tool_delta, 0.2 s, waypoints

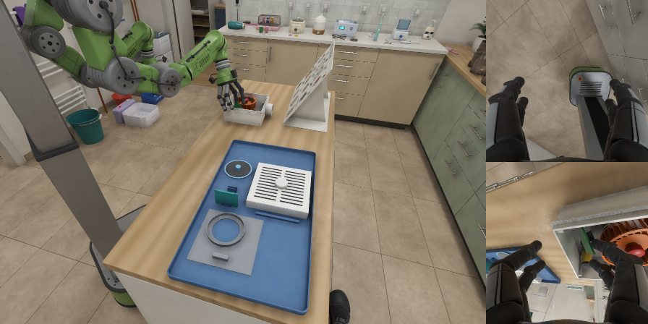R -32 497 982, 29 89 -36, 51 17 84, 76, tips 18 -46 147, 18 46 147, -18 45 147, -18 -45 147. L -442 525 1218, 0 100 0, 65 0 -76, 126, tips 18 74 147, 18 -74 147, -18 -74 147, -18 74 147. Base. Camera 581, 1 64 77, 100 -1 0

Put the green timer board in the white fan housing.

R496500498504505496500t500500500i500500500m500500500r500500500 L500500500500500500500 B500500500
